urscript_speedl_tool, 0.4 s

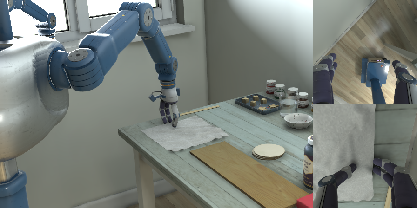R 1 742 1829, 0 100 1, -45 0 89, 38, tips 0 -28 145, 12 27 146, -12 27 147. L -485 572 2031, 0 100 0, 95 0 -31, 126, tips 0 75 145, 12 -74 147, -12 -74 147. Camera 759, -3 34 94, 100 8 0

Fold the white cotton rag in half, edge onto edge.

speedl(in_tool([0.000, -0.016, 0.000, -0.02, 0.00, -0.01]), a=5) # right
rq_move(203) # right
set_thumb([0.000, 0.006, 0.001]) # right
set_index([0.000, -0.010, 0.000]) # right
set_middle([0.000, -0.012, 0.000]) # right
speedl(in_tool([0.000, 0.000, 0.000, 0.00, 0.00, 0.00]), a=5) # left
rq_move(0) # left
set_thumb([0.000, 0.000, 0.000]) # left
set_index([0.000, 0.000, 0.000]) # left
set_middle([0.000, 0.000, 0.000]) # left
